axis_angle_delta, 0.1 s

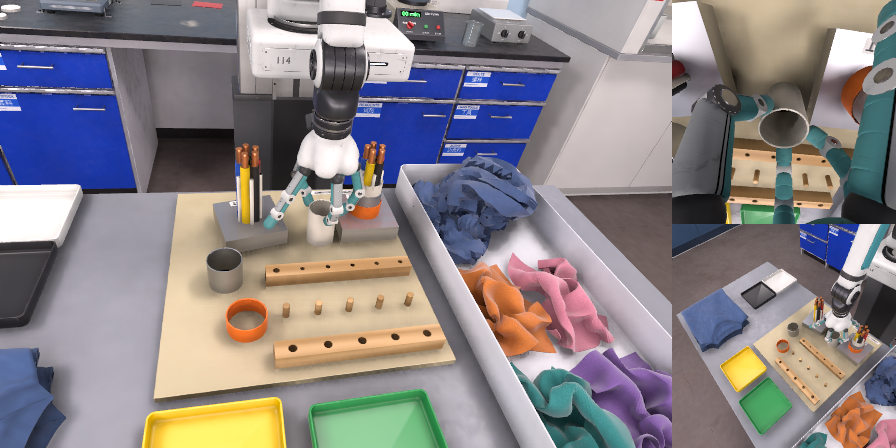R 404 -2 85, 0 0 -100, 73 68 0, 46, tips 0 -30 146, 106 -35 135, 18 25 146, -19 26 146, -103 -34 137. Camera 995 -156 548, -74 23 -63, 21 97 11

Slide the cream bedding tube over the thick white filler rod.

position: 0.0 0.0 0.0; gripper: 3.1; thumb: 0.0 0.8 -0.3; index: -0.6 0.2 0.5; middle: -0.4 -0.6 -0.3; ring: 0.4 -0.5 -0.2; little: 0.3 0.1 0.2
